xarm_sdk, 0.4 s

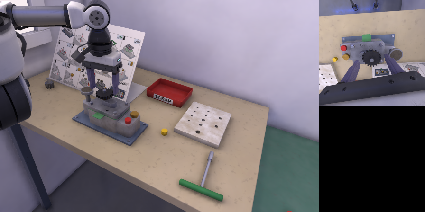R 591 84 146, 0 0 -100, -18 98 0, 72. Base. Camera 124 -336 517, 74 34 -58, 46 -88 7
arm.set_servo_cartesian([590.7, 83.9, 145.8, -179.8, 0.0, -169.9])
arm.set_gripper_position(556)
base.move(0.0, 0.0, 0.0)

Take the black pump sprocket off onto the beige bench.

arm.set_servo_cartesian([591.9, 84.6, 129.9, -179.9, 0.0, -169.8])
